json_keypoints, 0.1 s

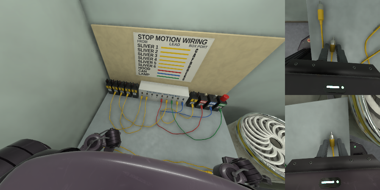R 189 -428 15, -1 -26 -97, -100 5 0, 26. L 217 221 14, 3 26 -96, 99 -11 0, 22. Base. Head 10 52. Camera 125 13 679, 61 11 -79, 17 -98 0
{"right": {"points": [190.3, -396.9, 130.6, 211.6, -429.1, 14.7, 165.6, -426.7, 14.7]}, "left": {"points": [213.7, 189.4, 130.0, 237.9, 218.7, 14.2, 196.5, 223.4, 14.3]}, "base": [0.0, 0.0, 0.000], "head": [0.175, 0.906]}

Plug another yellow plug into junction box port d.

{"right": {"points": [190.1, -396.9, 130.7, 198.6, -428.5, 14.8, 178.5, -427.4, 14.8]}, "left": {"points": [213.4, 189.3, 129.7, 226.8, 219.8, 13.9, 206.8, 222.1, 14.0]}, "base": [-0.1, 0.0, 0.000]}
